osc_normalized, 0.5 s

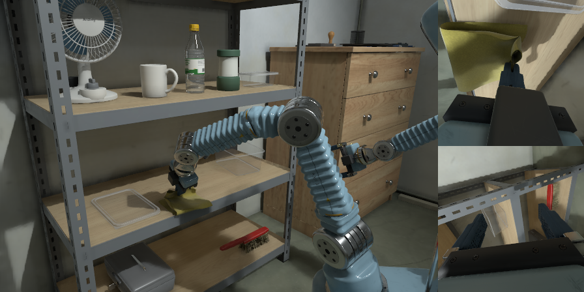R 477 139 525, 62 62 -47, -33 -33 -88, 94. L 260 673 493, 53 23 -82, 59 59 55, 3. Camera -692 465 942, 95 8 -29, 8 -100 0

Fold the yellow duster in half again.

[0.000, 0.000, 0.000, 0.000, 0.000, 0.000, -1.00, 0.038, 0.040, -0.038, -0.010, 0.020, 0.001, 0.33]
